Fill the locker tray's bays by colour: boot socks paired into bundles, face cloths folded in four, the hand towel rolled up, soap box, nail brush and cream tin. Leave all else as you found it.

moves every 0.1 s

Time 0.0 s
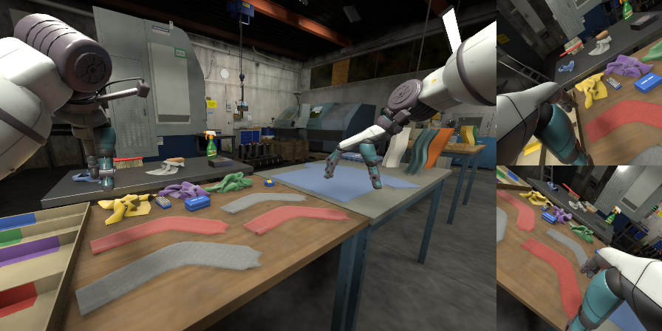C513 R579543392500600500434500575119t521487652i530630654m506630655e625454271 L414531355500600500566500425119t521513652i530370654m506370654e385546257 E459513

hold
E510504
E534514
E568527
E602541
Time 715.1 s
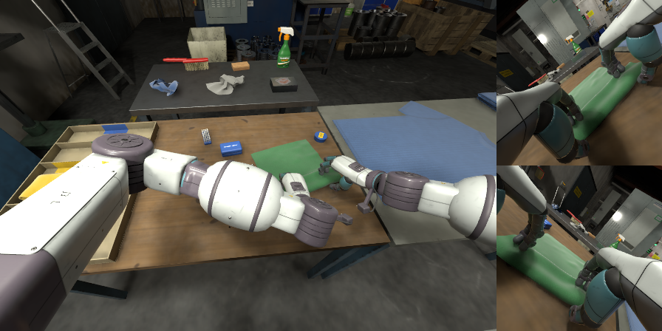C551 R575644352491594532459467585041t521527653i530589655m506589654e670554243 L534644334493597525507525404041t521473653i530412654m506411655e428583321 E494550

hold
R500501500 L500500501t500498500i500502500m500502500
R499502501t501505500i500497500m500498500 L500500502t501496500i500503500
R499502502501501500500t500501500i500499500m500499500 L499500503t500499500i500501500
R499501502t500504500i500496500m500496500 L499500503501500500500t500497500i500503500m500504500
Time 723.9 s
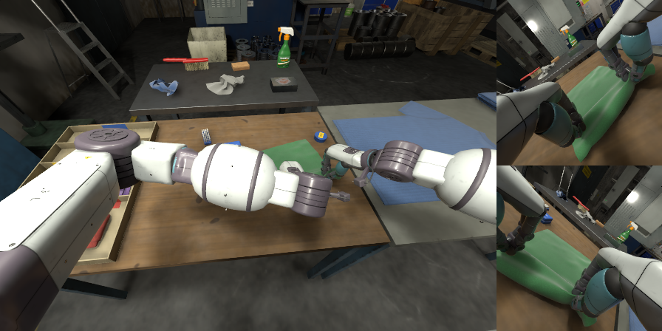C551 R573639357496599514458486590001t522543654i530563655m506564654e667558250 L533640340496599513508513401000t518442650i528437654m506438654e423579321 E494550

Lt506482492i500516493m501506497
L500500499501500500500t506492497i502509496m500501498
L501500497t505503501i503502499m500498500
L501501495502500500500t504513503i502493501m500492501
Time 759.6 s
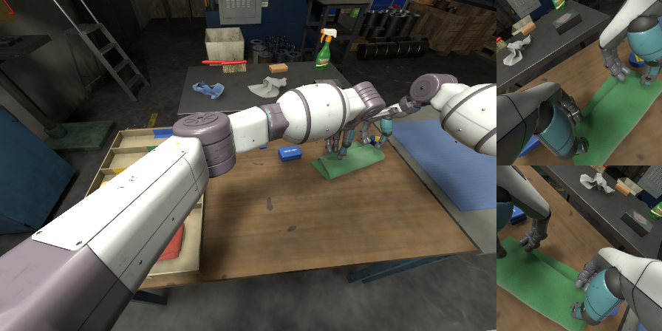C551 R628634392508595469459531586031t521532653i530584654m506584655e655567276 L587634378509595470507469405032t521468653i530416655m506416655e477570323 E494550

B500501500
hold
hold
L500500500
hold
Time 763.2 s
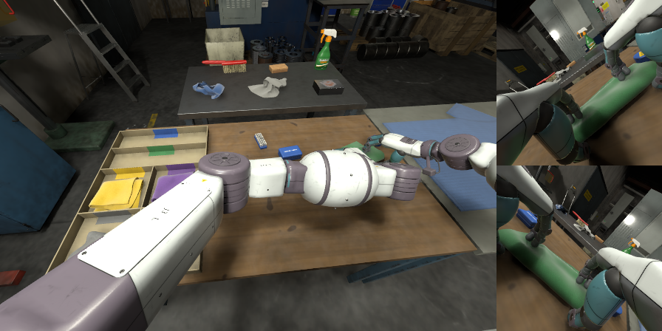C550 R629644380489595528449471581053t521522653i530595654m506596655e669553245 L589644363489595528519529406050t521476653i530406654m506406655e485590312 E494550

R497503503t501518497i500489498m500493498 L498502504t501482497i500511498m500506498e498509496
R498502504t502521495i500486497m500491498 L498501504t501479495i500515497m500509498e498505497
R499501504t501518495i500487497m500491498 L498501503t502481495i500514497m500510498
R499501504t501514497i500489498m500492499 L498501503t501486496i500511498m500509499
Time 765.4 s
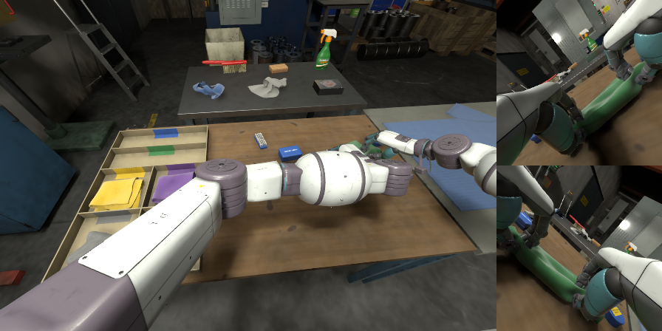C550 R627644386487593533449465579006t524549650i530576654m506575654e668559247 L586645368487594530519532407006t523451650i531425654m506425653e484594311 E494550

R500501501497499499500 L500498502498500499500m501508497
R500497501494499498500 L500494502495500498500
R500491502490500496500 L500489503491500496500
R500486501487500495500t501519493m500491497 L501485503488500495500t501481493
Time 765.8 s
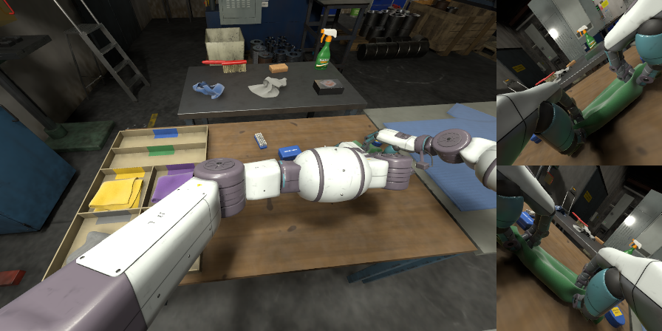C551 R626643385489596526448472581006t524549651i530575654m506575654e668557249 L586643368490596524519526405006t523451651i531425654m506426653e483593311 E494550

R501482500486500494500i499482494 L500481503487500494500e494486509
R501483499486500494500t501520492m500491496 L500482503487500494500e494479513
R501486499488500495500t501521492 L500485503489500495500t501480492i499517494e494480512
R500491499491500496500i500482493m500491496 L500491502492500497500e497486508
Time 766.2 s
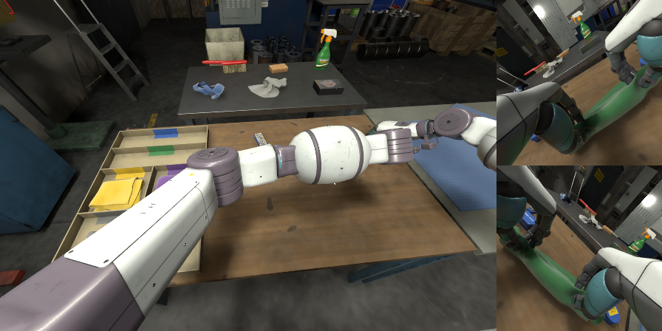C550 R627637384496600508447491584006t523547651i529574654m506574654e667556253 L587636369497600507521508403006t523452651i531426654m506426653e481587316 E494550

R500495500495500497500 L501495501496500498500e498492504
Rt501522491 Lm500507497
R500500499 Lt502479492
hold
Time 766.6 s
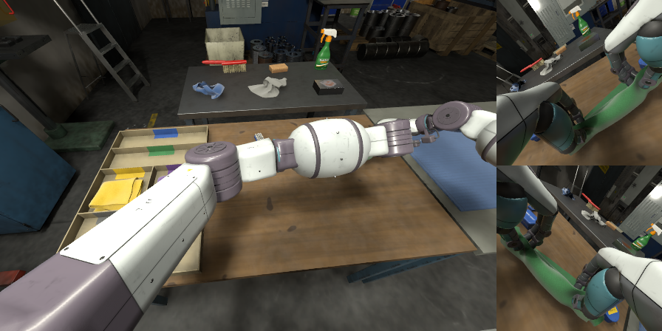C551 R627636384499600503447497584006t523547651i530574654m505573654e666557254 L587635369499600504521504402005t523452651i531426654m506427653e480585316 E494550

hold
Lm500508497
R500495501499500500500 L500496500499500500500e499494503
R501486501 L499488500e498483508
R500474502498501499500 L498476501498501499500t502478491e495470514
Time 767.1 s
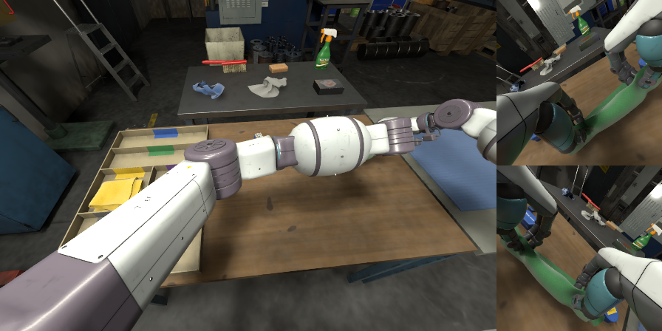C551 R627633384499600502447497584006t523547651i530574654m505573654e666556254 L587633369499600503521503402005t523452651i531426654m505427653e480582318 E494550

R497464502497501499500 L497465501497501499500i499517494e492458517
R495459502497501499500 L495460501496501499500e491452518
R495460502497501499500e500491505 L494460502496501499500e490456515
R495465502496501498500 L493465503495502499500e489461512
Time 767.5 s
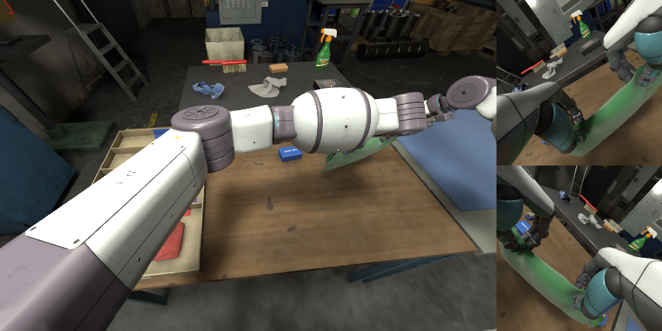C550 R626618385500600499448501585006t523547652i530574654m505573654e667553255 L586618369500600499520499402005t523453652i531426654m505427653e476565324 E494550

R495469503496501498500 L493468504495501498500e489468509
R492474504496502499500 L491472505495501498500e488472507
R489478505496502499500 L488476506496502499500e485473507
R481479506497502499500 L480478507497502499500e478475507
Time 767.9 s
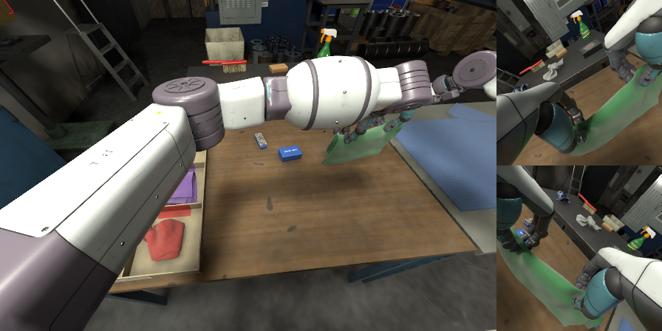C551 R623607386502600494450506586006t523547652i530574654m505573654e666552259 L582607371502600493518493402005t523453652i531427654m505428653e471553328 E494550

R472481506497502499500 L470480508497502499500e468483507
R461481505498502499500 L458482509497502499500e456490507
R451486503498502499500t501523491 L447487508497503499500e447496506
R446488502497502499500 L442490509497503499500e442498503
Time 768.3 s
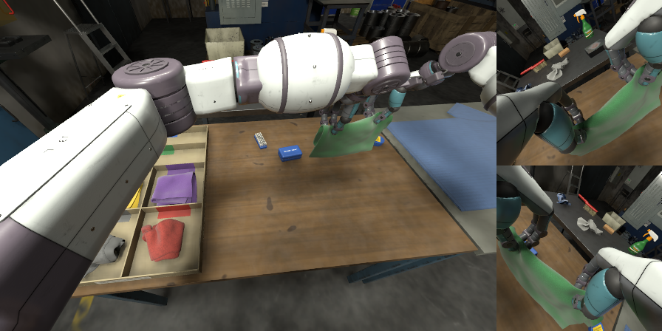C550 R608600387503599490453510588006t523547652i530574654m505573654e662554267 L567600373503599490514490402005t523453652i531427654m505428653e455548330 E494550

R444488503497502499500 L442490510497503499500e442498500
R445492504498502499500 L444494509497502500500e446499497
R448495504498502499500 L447497507497502500500m501507497e449501495
R450497504498502500500 L450497505498502500500e452500493
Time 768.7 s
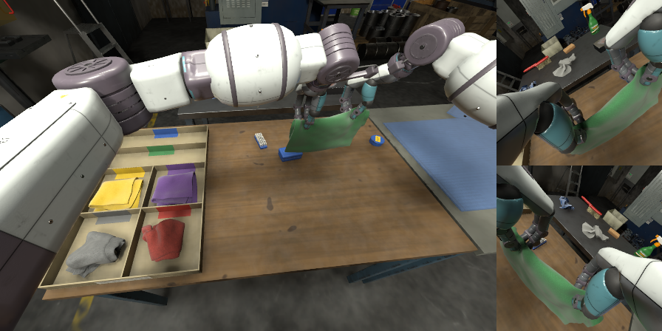C551 R587596389504599487456513589006t523547652i530574654m505573654e656558278 L544597377504599487511487401005t523453652i531427654m505428653e433547330 E494550

R451501502499502500500 L450499502498502500500t501477491e453501491
R450501502499502500500 L451498503498502500500e454500490
R449499502 L451498504i498517494e456500488
R448500502499501499500 L451499504498502500500e458509486
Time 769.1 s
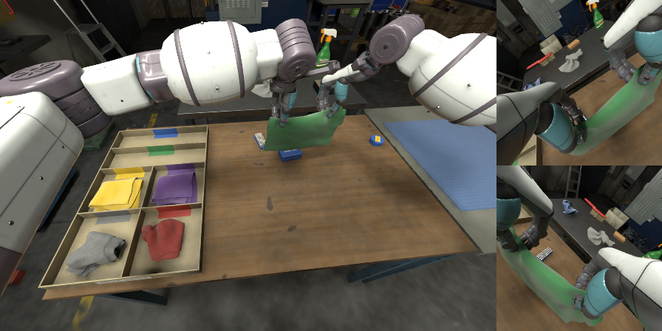C550 R566597390503599485458515590006t523547652i530574654m505573654e648562290 L524597378504599485508485402005t523453652i530427654m506428653e414548326 E494550

R448498502499502499500 L450499505
R448501501 L448503504498502500500m500507497
R449501501499502500500 L447501504499502500500
R449500500 L447500504499502500500t502476490
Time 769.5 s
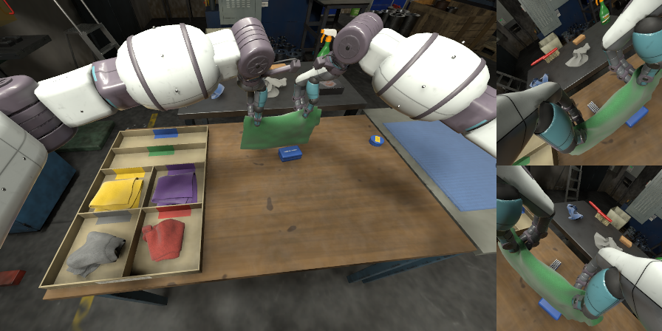C551 R546597391504599484460517590006t523547652i530573654m505573654e637566302 L504597380504599484505483402005t523453652i529427654m505429653e396551319 E494550

R450497499499502500500 L448498504498502500500e459498479
R449496498e469503527 L448497505e461495478
R448499497499502500500e467502527 L447499504499501500500e461497476
R447501497e464502526 L446501504499501500500e463500474
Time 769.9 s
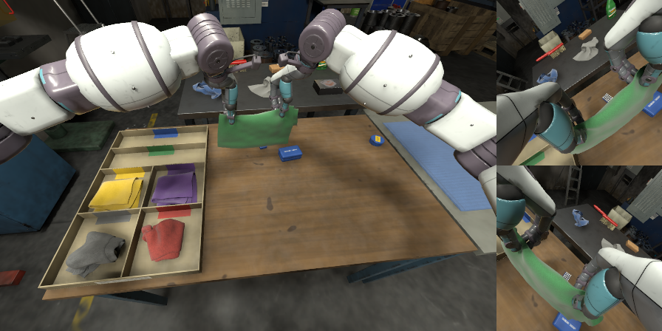C551 R525596390503598482463518591006t523547652i530573654m505573654e624567313 L482596382503598482503482402005t523453652i529427654m505429653e380550310 E494550

R447503499499502500500e462504525 L447503503498502500500e465501474
R448501501 L449501504e468499474
R450501502499502499500 L451500503499502499500e471499474
R451500501 L452499502499502499500e472499474
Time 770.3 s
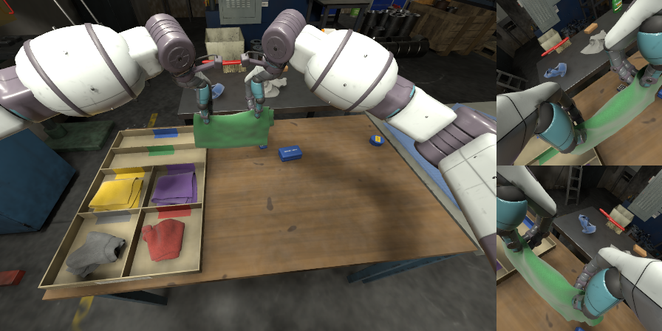C551 R504596390503598480465519592006t523547652i530573654m505573654e609569323 L462597383503598480501480402005t523453652i529427654m505429653e367550299 E494550

R451500500499502500500 L452499501499502500500e474498475
R453502498 L453501500e476499476
R454499497500502500500 L454499501499501500500e478498476
R456499497 L455499501498502500500e480498477
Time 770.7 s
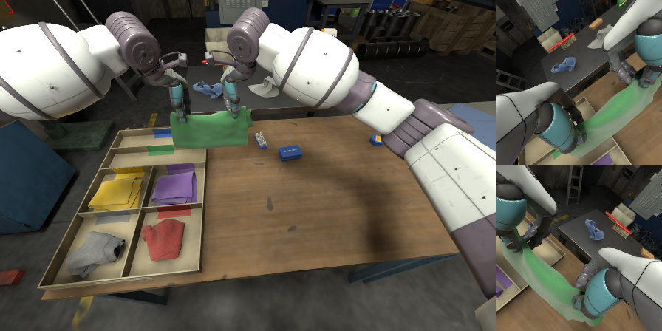C551 R485596389503598479467521592006t523547652i530573654m505573654e593569330 L443596383503598479499479402005t523453652i529427654m505429653e357549289 E494550

R457500498499501500500 L455500501e482498478
R458502499498501500500 L456501501499501500500i500517494e484498478
R459501500 L456501501499501500500e485498479
R458500499499502500500 L457502500498502499500e486498480
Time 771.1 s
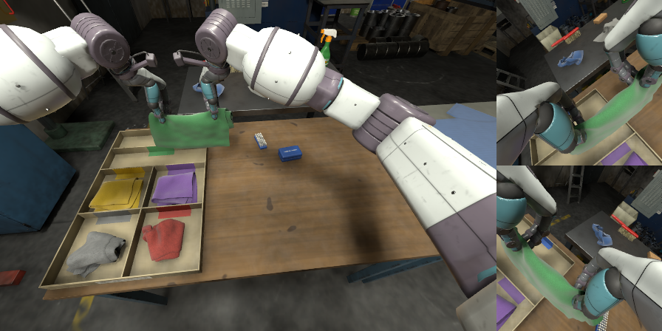C551 R467597389503597477469523592006t523547652i530573654m505573654e577568335 L424597384503597477497477403005t523453652i529427654m505429653e350549281 E494550

R458502498 L458503498
R457499499499502500500 L458501499499501500500
R457501500 L458502499499501500500i500517493
R458503500499501500500 L458504501498502500500
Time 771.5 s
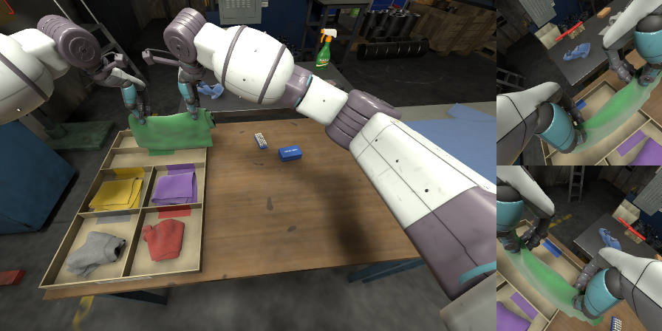C550 R450597389503597475471525592006t523547652i530573654m505573654e561567337 L408598383503597475495475403005t523453652i530427654m505429653e345549273 E494550

R459504499499501500500 L457504502
R460505498499502500500 L459505502499501500500e493497489
R461505497e464495500 L459504502499501500500t501475490
R466504497500501500500e469494499 L464502502499501500500
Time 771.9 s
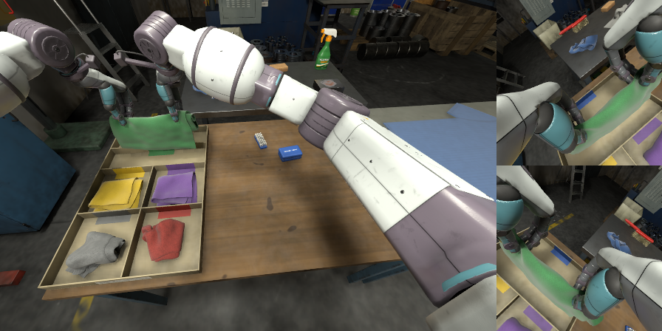C551 R434599388503596473473527592006t523547652i530573654m505573654e545566337 L391599384503596473493473404005t524453652i530428654m505429653e342548268 E494550

R474501498500501500500 L473502501499501500500
R485502499 L483502499
R494500500
L499500500500501501500
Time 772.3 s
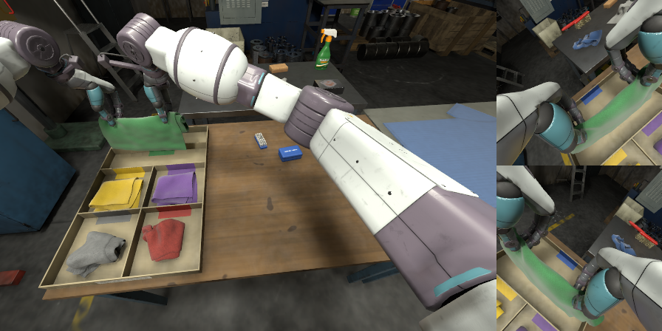C551 R426600388503596473474527593006t523547652i530573654m505573654e537565337 L382600384503596472492473404005t524453652i530428654m505429653e342548266 E494550

L501500500
hold
hold
hold
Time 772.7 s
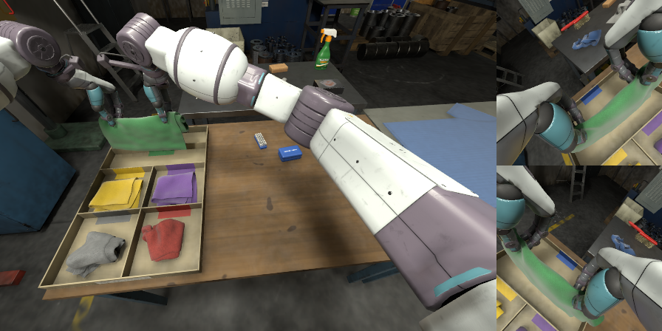C551 R426599388502596473474527593006t523547652i530573654m505573654e537565337 L382600384502596472491472404005t524453652i530428654m505429653e342548267 E494550

hold
R500500500
hold
hold
R499504504 L499503504
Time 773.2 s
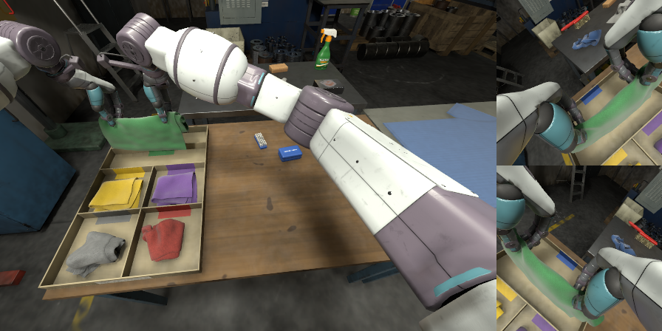C551 R426599388502596473474527593006t523547652i530573654m505573654e537565337 L382600384502596472491472404005t524453652i530428654m505429653e342548267 E494550

R498508509 L498506507
R498514515 L497511512
R498518518 L497515515500499500500
R498521516 L498518514
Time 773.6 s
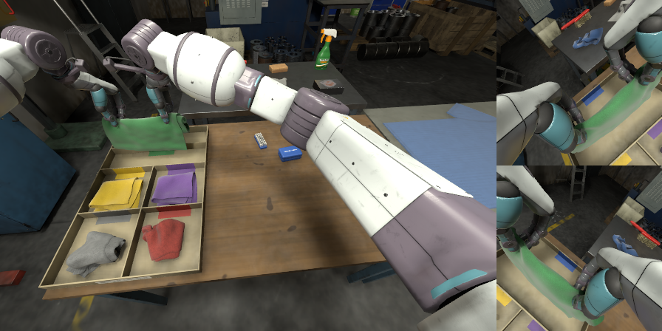C550 R425604393503596472474527593006t523547652i530573654m505573654e535566336 L382604388502596472492472404005t524453652i530428654m505429653e344550270 E494550

R499521513 L498520511
R500521507 L499521507
R500521504 L500522504
R500521502e501508498 L499521503
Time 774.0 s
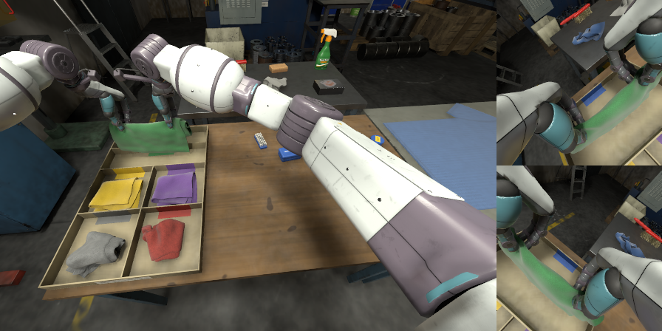C551 R425613396503596472474527593006t523547652i530573654m505573654e533569335 L381612392502596472492472404005t524453652i530427654m505429653e346553273 E494550

R500519501500500500500e501506498 L499520502500500499500
R500517498499500500500 L500519499499500499500
R500515495498500500500 L500516495498500500500
R501513491497500500500 L500513490498500500500
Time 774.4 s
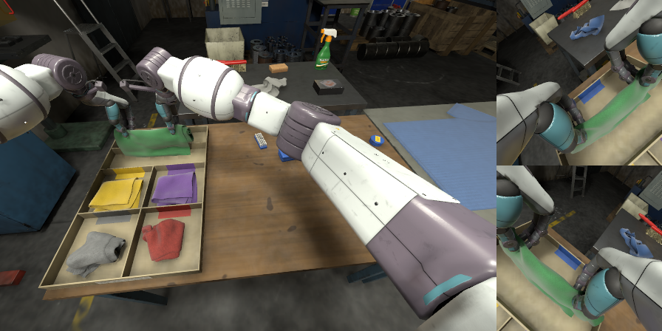C551 R425620396503596471474529592006t523547652i530573654m505573654e533572334 L381620392503595470492471405005t524453652i530428654m505429653e346556273 E494550

R502512488497500500500 L501512487497500500500
R502512485497500500500 L502511485497500500500
R502511485497500500500 L502511485497500500500e496499493
R501510487497500500500 L501510486497500500500
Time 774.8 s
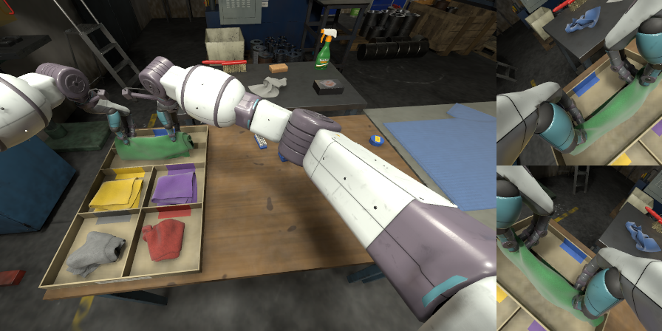C551 R425625390503594467474532591006t523546652i530573654m505573654e535576333 L382625386503594467492467406005t524454652i530428654m505429653e345557270 E494550

R500510488497500499500 L502510488497501499500
R500510489497500499500 L501510488
R500509489 L500509489498500499500m501507498
R500509490497500500500i499483494 L500508488497500500500
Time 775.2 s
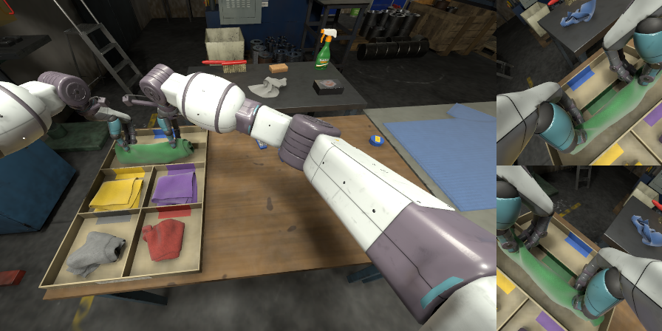C551 R425629386503593464474535590006t523546652i530573654m505573654e535579332 L382629381504593464492465407005t524454652i530428654m505429653e343558267 E494550

R501509489497500500500 L501508488497500500500i499517494
R502510490497500500500 L501508489497500500500
R503509489497500499500m501491497 L501508491497500499500
R502507491 L501507493t501474490
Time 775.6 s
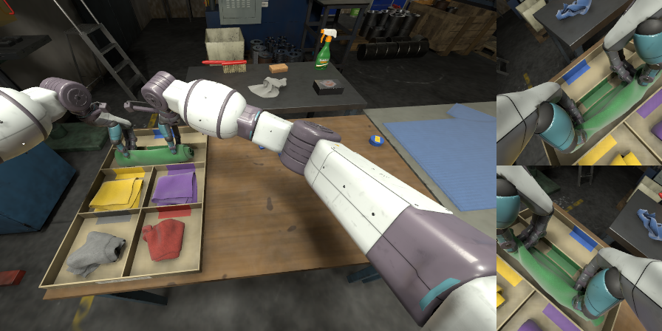C550 R426633381504592461474539588006t522546652i530572654m505572654e536582331 L382632376504592460491461408005t523454652i530428654m506430653e343559266 E494550

R501505494 L501506494498500500500
R500503497499500500500t502525490i500483493e503500501 Lm500507497
Lt501473489i500518493
L500500500
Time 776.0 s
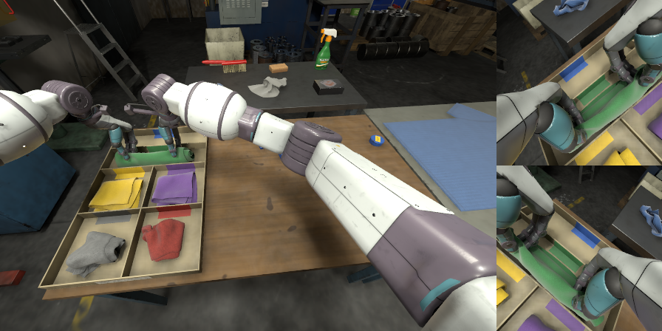C550 R426634379504591459474540588006t523546652i530572654m506572654e537583331 L383633374504591459491459409004t523454653i530428654m505430653e342559265 E494550

R500499500 Lm501507497
hold
hold
hold
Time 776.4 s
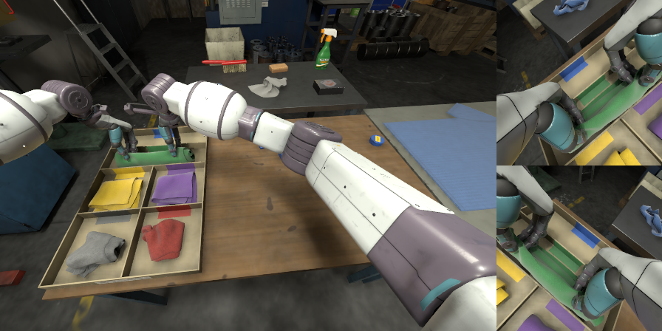C550 R426634379504591459474540588006t523546652i531572654m506572654e537582331 L383633374504591459492459409004t524454653i531428654m506430653e343559265 E494550

R499498501498500500500 L500499501498500500500
R499496502496500500500 L500498502497500499500
R499495503494500500500 L500496503494500499500e506496512
R501495504493500499500 L501494503493500499500
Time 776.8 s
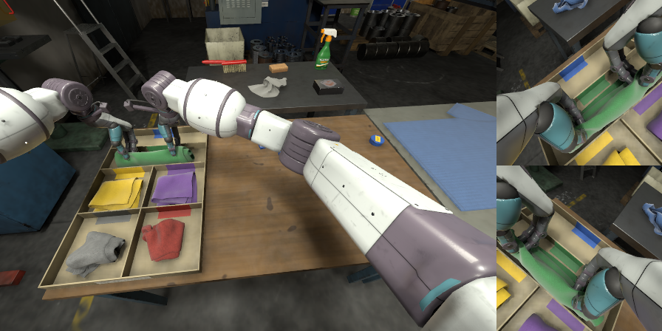C550 R426633380504589455474544586006t523546652i531572654m506572654e535581331 L383632375505589455491456411004t524454653i531428654m506430653e344559268 E494550

R500493504492500499500 L501492504492501499500
R500492503492500499500t502526490 L500493503491501499500
R500492502491500499500e488488502 L500494504491500500500
R500492503492500499500e490485503 L499494504492500500500
